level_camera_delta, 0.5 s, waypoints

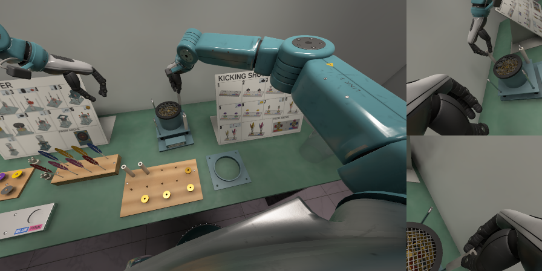R -115 350 520, -3 100 1, -60 -3 80, 6, tips 15 35 125, 22 55 126, 4 58 125. L -358 281 384, 0 100 0, -57 0 -82, 19, tips 15 -30 125, 21 -64 126, 4 -64 125. Base. Head -19 53. Camera 534, 0 80 60, 100 0 0

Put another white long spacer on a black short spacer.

R501548500500500500494t501508498i499495498m500497499 L500500500500500500501t500500500i500500500m500500500 B500500500 E501500
